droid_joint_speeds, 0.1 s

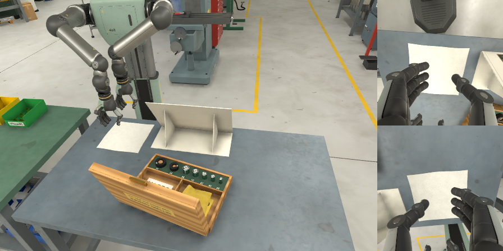R joints 99 -1 -128 72 -57 19 -92, 579 -9 160, 0 -2 -100, -20 -98 2, 44, tips 0 -32 145, 23 31 147, 0 30 147, -23 31 147. L joints 100 12 -122 110 -58 0 84, 427 38 159, -1 -1 -100, 19 98 -1, 46, tips 0 33 145, 23 -31 146, 0 -31 146, -23 -31 146. Torso joints 906. Base. Camera 1614 489 919, -79 -8 -61, -5 100 -7

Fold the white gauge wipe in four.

[-0.61, -0.16, 0.07, -0.64, -0.07, -0.22, -0.40, 0.65, 0.000, 0.000, 0.000, 0.000, 0.000, 0.000, 0.000, 0.000, 0.000, 0.000, 0.000, 0.000, -0.45, -0.20, -0.24, -0.46, 0.25, -0.25, -0.23, 0.64, 0.000, 0.000, 0.000, 0.000, 0.000, 0.000, 0.000, 0.000, 0.000, 0.000, 0.000, 0.000, 0.037, 0.000, 0.000, 0.00]
